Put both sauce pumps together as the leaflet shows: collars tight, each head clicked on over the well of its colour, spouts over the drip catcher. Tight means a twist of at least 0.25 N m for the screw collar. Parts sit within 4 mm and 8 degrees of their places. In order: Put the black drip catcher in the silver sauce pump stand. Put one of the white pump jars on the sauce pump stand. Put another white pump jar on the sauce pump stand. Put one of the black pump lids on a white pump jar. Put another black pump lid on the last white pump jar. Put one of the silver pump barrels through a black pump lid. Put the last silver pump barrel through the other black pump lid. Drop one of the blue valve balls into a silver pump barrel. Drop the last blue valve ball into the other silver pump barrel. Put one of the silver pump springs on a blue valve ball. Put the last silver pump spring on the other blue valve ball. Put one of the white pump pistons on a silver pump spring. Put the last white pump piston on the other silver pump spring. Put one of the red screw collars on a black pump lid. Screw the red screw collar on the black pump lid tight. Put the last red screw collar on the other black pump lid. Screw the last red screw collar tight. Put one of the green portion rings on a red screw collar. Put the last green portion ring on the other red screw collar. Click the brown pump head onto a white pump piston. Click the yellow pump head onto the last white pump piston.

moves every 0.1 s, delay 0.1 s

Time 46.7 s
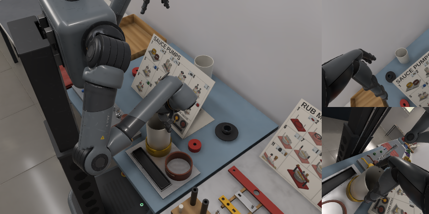C547 R503729444502600501418501558089t517494624i529601625m506600625r483596621e455684377 L497674566498600498412497452096t517513622i529394623m506393625r482393621e432698531

R500509500i501485503m498480499e507495491
R500510500i502485503m498480499
R500511500i502485503m498480499 L500500500
R500512500i502485503m498480500
R500512501i502485503m498480500
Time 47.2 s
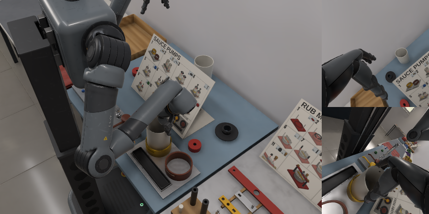C547 R502735444501600501418501558089t517494624i529601625m506600625r483596621e458682374 L497674566498600498412497452096t517513622i529394623m506393625r482393621e432698531

R500511501i502485503m498480499
R499508500i502485503m498480499
R499505500i502485503m498480499
Ri502485503m498480499
Ri502485503m498480500
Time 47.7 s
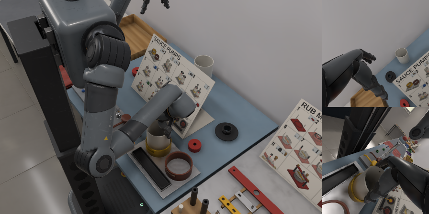C547 R502739444502600501418501558089t517494624i529601625m506599625r483596621e458682375 L497674565498600498412497452096t517513622i529394623m506393625r482393621e432698531

Ri502485503m498481500
Ri502485503m498481500
Ri502485503m498480499
Ri502485503m498480499
R500504500i502485503m498480499
R500505500i502485503m498481500
Ri502485503m498481500
R500506500i502485503m498481500
R500507500i502485503m498481500
Rt501537502i499481504m500486499
R500508500
R499509500
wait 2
R500508500
R500506500
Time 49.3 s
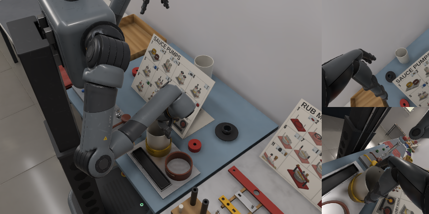C547 R502739444502600501419501558091t516493623i529602625m506599625r483596621e458682374 L497674566498600498412497452096t517513622i529394623m506393625r482393621e432698531

R500505500
R500502500
R500500500
R500498500
R500497500
R500497501
hold
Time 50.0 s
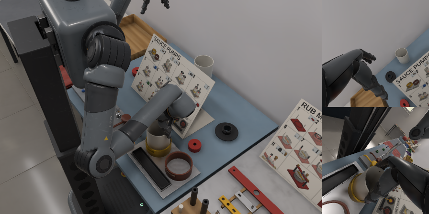C547 R502738444501600501418501558090t515494624i529602625m506599625r483596621e458682374 L497674566498600498412497452096t517513622i529394623m506393625r482393621e432698531

hold
R500499500
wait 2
R499501500
R500502500
R500503500t504537502
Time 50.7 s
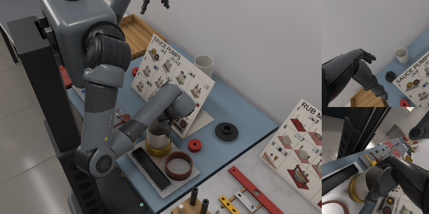C547 R502738444501600500418501558090t515494624i529602625m506599625r483596621e458682374 L497674566498600498412497452096t517513622i529394623m506393625r482393621e432698531

R500503500
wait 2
Rt502519503i499490502m500493500
Rt499500500i500499500m500499500
Rt500499500i500501500m500501500r500501500
Rt500499500i500502500m500501501r500502500
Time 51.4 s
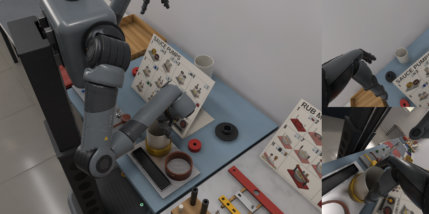C547 R502739444502600501418501558093t516492623i529602625m506601625r483596621e458682374 L497674566498600498412497452096t517513622i529394623m506393625r482393621e432698531

R500501500t501500500i500502499m500502500r500503500
Rt500501500i500501499m500502500r500504500
Rt501493497i501511495m500509498r499511498
Rt501488493i502515491m500512495r498516495
Ri502516490
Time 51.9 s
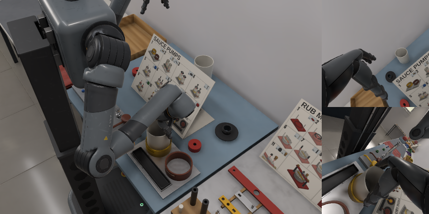C547 R502739444502600501418501558096t516483620i530613621m506610623r482608619e458682374 L497674566498600498412497452096t517513622i529394623m506393625r482393621e432698531

Rt501495497i501505496
Ri500497501m500502499
Rt500499501r500501500
Ri500496502
Rt500501500
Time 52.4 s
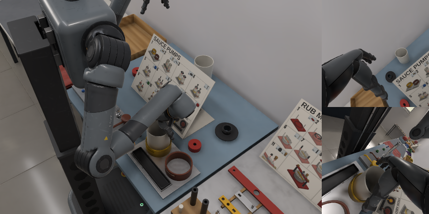C547 R502739444502600501418501558096t517478618i530615618m506615620r481615616e458682374 L497674566498600498412497452096t517513622i529394623m506393625r482393621e432698531

hold
hold
hold
R500494500
R501487500t500499500i500501500m500501500
R502480500499500501500
